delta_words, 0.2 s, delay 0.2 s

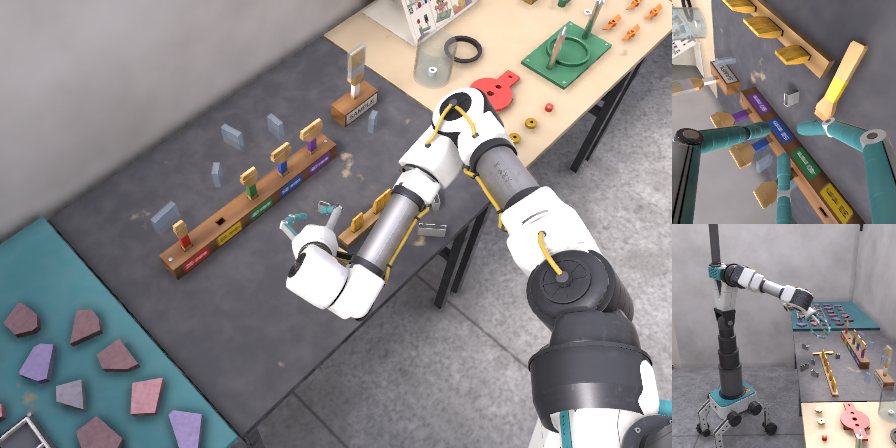R -39 1065 686, -3 63 78, -68 56 -47, 34, tips 0 -23 200, 21 12 199, -21 12 199. Base. Camera 1188, 0 84 54, 100 0 0

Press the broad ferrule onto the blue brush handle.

R right 27 down 1 near 69 tipnear 21 cw 23 tipleft 10 open 1t500500500i500500500m500500500 B500500500
